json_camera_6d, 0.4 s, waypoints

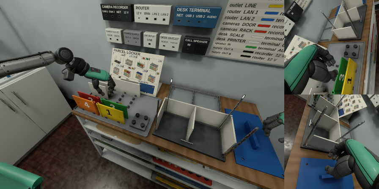R 504 158 446, 1 74 67, -70 -47 54, 25, tips 15 27 124, 21 67 126, 4 67 125, -12 67 122, -27 70 109. L -172 -10 565, 4 73 68, -95 24 -21, 17, tips 15 -31 125, 21 -63 126, 4 -63 125, -12 -64 122, -28 -66 110. Base. Head 15 40. Camera 613, -1 -74 -67
{"right": {"position": [0.504, 0.158, 0.446], "rotation": [-0.712, 0.475, -0.518, -0.702, -0.469, 0.535], "gripper": 0.025, "thumb": [0.015, 0.027, 0.124], "index": [0.021, 0.067, 0.126], "middle": [0.004, 0.067, 0.125], "ring": [-0.012, 0.067, 0.122], "little": [-0.027, 0.070, 0.109]}, "left": {"position": [-0.172, -0.010, 0.565], "rotation": [0.321, 0.638, -0.700, -0.947, 0.243, -0.212], "gripper": 0.017, "thumb": [0.015, -0.031, 0.125], "index": [0.021, -0.063, 0.126], "middle": [0.004, -0.063, 0.125], "ring": [-0.012, -0.064, 0.122], "little": [-0.028, -0.066, 0.110]}, "base": [0.000, 0.000, 0.000], "head": [0.269, 0.698]}

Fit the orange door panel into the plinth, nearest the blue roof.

{"right": {"position": [0.504, 0.158, 0.447], "rotation": [-0.712, 0.475, -0.518, -0.702, -0.469, 0.535], "gripper": 0.024, "thumb": [0.015, 0.027, 0.124], "index": [0.021, 0.067, 0.126], "middle": [0.004, 0.067, 0.126], "ring": [-0.012, 0.067, 0.122], "little": [-0.027, 0.070, 0.109]}, "left": {"position": [-0.289, -0.008, 0.640], "rotation": [0.739, 0.449, -0.503, -0.674, 0.507, -0.537], "gripper": 0.017, "thumb": [0.015, -0.031, 0.125], "index": [0.021, -0.063, 0.126], "middle": [0.004, -0.063, 0.125], "ring": [-0.012, -0.064, 0.122], "little": [-0.028, -0.066, 0.110]}, "base": [0.000, 0.000, 0.000], "head": [0.268, 0.698]}
